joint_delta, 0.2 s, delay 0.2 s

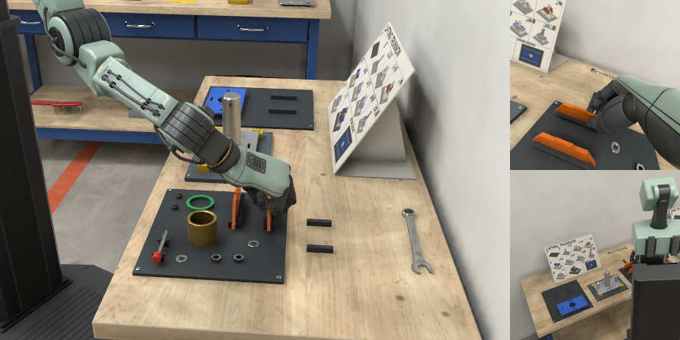R joints 15 41 41 43 -66 -46, 765 -12 907, -11 35 -93, 91 42 5, 0, tips 20 46 148, 32 65 150, 9 66 149, -13 49 71. Torso joints 761. Base. Camera 1238 -873 1512, -45 76 -47, 86 51 1

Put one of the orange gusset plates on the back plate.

R500496520496488510500t503529488i495485494m498487494r500501496 B500500500
